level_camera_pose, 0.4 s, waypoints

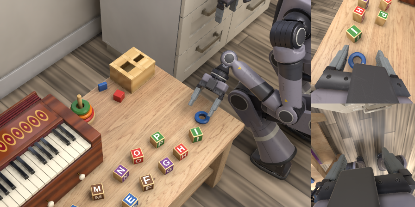R 351 1188 1462, 0 100 0, 66 0 75, 94. L 226 1268 1010, -46 62 -64, -82 -1 58, 74. Camera 1334, 4 78 63, 100 -5 0
R588797615500600500566500575094 L557817502454562436418499558074

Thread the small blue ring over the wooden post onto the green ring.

L559821502457562434416499555074
